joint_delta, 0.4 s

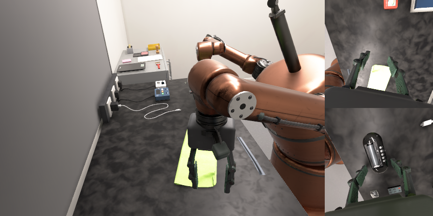R joints 125 78 -63 132 120 -97 -4, 567 -168 26, 0 0 -100, 100 -1 0, 85. L joints 146 86 -104 46 -76 112 -119, 711 549 150, -1 0 -100, 95 -31 0, 65. Torso joints 27. Camera 813 932 580, 0 -88 -48, -99 6 -10

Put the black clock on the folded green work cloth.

R498500500502498501501460
